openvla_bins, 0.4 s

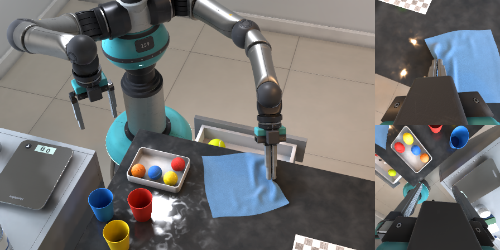R -237 -17 1346, 3 69 72, -89 35 -29, 80. L 236 141 1436, 6 98 19, -99 7 -7, 2. Camera 1923, -3 -69 -72

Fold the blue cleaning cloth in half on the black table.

128 128 128 128 128 128 255 89 128 121 136 140 119 2
